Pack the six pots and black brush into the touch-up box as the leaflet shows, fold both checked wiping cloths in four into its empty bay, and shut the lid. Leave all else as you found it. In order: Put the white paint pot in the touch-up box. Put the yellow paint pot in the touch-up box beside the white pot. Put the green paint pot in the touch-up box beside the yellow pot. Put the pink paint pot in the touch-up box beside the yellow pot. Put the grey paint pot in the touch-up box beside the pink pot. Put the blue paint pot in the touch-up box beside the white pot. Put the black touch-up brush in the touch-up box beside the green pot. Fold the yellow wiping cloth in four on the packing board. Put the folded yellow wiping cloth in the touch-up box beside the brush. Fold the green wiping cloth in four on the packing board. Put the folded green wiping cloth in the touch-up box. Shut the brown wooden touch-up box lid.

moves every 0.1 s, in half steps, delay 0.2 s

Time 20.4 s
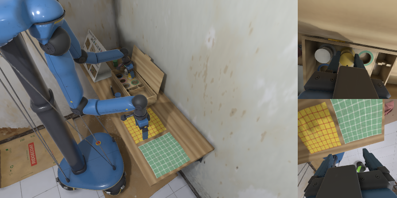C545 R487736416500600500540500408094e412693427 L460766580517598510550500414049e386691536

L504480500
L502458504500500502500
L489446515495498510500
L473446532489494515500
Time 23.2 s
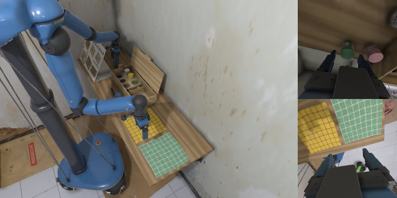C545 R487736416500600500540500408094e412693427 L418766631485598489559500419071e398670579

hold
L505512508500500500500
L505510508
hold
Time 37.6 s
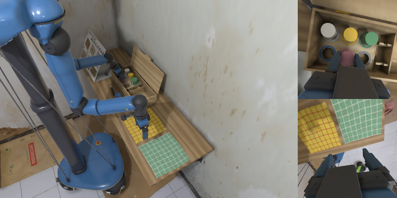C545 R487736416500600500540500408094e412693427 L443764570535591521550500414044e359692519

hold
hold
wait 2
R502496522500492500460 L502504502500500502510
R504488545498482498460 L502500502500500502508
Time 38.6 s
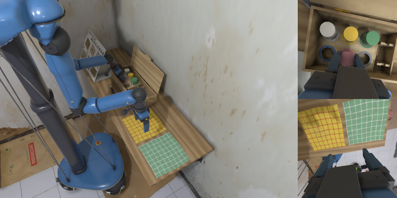C545 R487731430503600499557497418084e411693427 L444761570535591520550500414054e359692519

R508478573501472494466 L513464555488500521500
R507486557501478494500 L517492584488500523512
R506488549503482494500 L516506594488500523500
R505486553503480494500 L512506595488500521500
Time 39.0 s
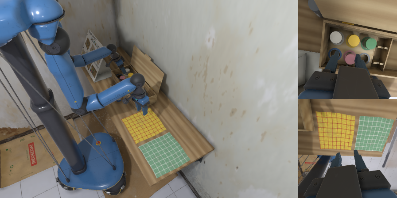C545 R487725446508600499573493432036e413693427 L445752582522597513550500413052e372693528

R506480569501474492500 L506504595491500515500
R507474585501468488500 L502502595495502510500
R506470593503464488500 L498502596502504500500
R506470595503464488500 L493502598507506491500
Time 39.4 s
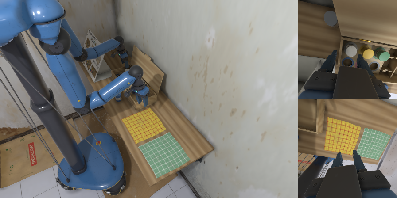C545 R488720461515599502584488448036e416693429 L446753602510599505549500413066e388689544

R506470595501464490500 L490504595507506487500
R506470597501464490500 L490504591507506487500
R510474595499464492500 L492504574507506489500
R514478594496464496500 L495502552507504493500
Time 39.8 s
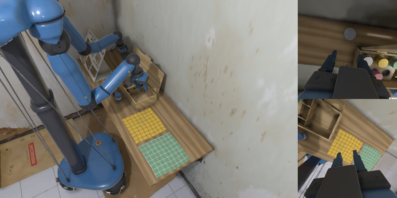C545 R489712482522597508594481473036e423692435 L444753623519598509545499411066e390686555

R522484590494464499500 L498504528504502496500
R531492585492466501500
R532498567492472503500
R528502551494480503500
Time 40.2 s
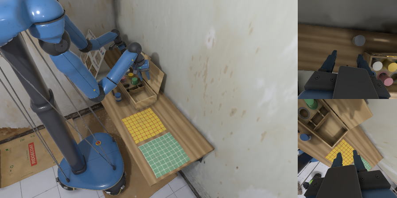C545 R493708502521597509598479501036e433688448 L442753630523597511543500410066e390684558

R526502542496482504500
R528502545496480504500
R537504561496474500500 L504504502
R547506578496468496500
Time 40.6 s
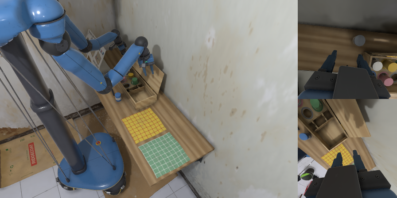C545 R498708513517598507597482517036e441683457 L442752630523597511543500410066e390684558

R553504587499466494500
R553504585501466494500
R542504568500472496500
R532502549500480496500
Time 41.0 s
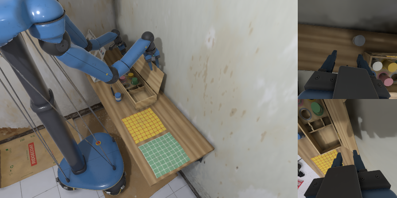C545 R508708530518598509589480541036e450673469 L443753630523597511543500410066e390684558

R518502526500490498500
hold
hold
hold
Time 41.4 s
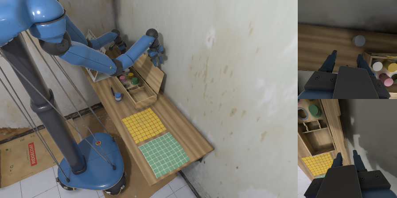C545 R512708537518598510584479549036e453669473 L443752630523597511543500410066e390684558

hold
hold
R506506505
R510508505
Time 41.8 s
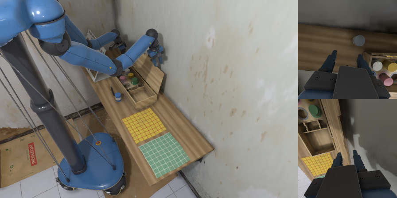C545 R512708537519598511584479549036e453669473 L443752630523597511543500410066e390684558

R510508505
hold
hold
R504508502
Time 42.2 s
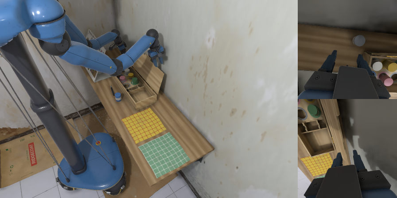C545 R513709537519598511584479549036e454668473 L443752630523597511543500410066e390684558

R502526502
R500544502
R498552500500498498500 L504506502
R494548497502498496500
R485530493502500496500
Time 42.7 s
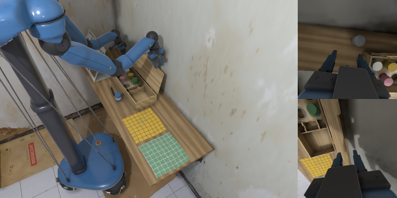C545 R512714537519598511584478549036e452670472 L443752630523597511543500410066e390684558

R475510486505500494500
R468502481505500492500
R464506477503500492500
R462510477505500492500
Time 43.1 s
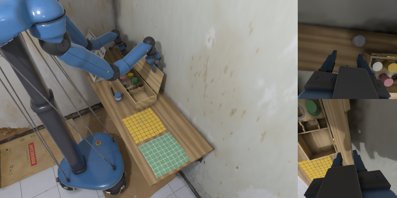C545 R507719534523596514583473549036e445677466 L443753630523597511543500410066e390684558

R460514476505500492500
R454518472505500490500
R447526467507500487500
R443534467509500485500
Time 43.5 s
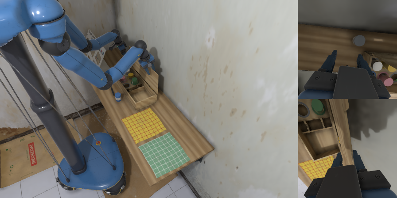C545 R498720528529594517581466548036e435685456 L443753630523597511543500410066e390684558

R443538467509500485500 L506504503
R449546467509500485500 L524506498
R454552472509500485500 L547512494
R458560476509500485500 L561516493
